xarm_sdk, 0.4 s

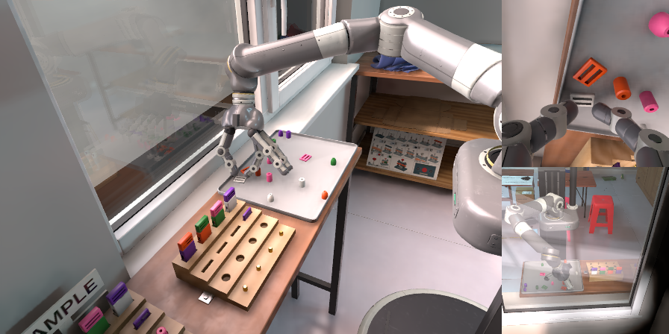R 664 45 37, -8 40 -91, -99 -17 1, 15, tips 0 -21 176, 30 124 157, 0 18 178, -30 125 157. Camera 271 692 552, 40 -72 -56, -90 -44 -8
arm.set_servo_cartesian([663.8, 44.5, 37.4, 179.6, 24.1, -80.4])
arm.set_gripper_position(86)
arm.move_thumb(0.0, -20.8, 175.8)
arm.move_index(30.3, 124.4, 156.8)
arm.move_middle(0.0, 18.0, 178.3)
arm.move_ring(-30.3, 124.7, 156.8)

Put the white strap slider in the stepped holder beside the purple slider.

arm.set_servo_cartesian([663.4, 44.2, 30.8, 179.6, 24.1, -80.4])
arm.set_gripper_position(87)
arm.move_thumb(0.0, -20.4, 175.9)
arm.move_index(30.3, 123.6, 157.7)
arm.move_middle(0.0, 18.5, 178.3)
arm.move_ring(-30.3, 124.8, 156.7)
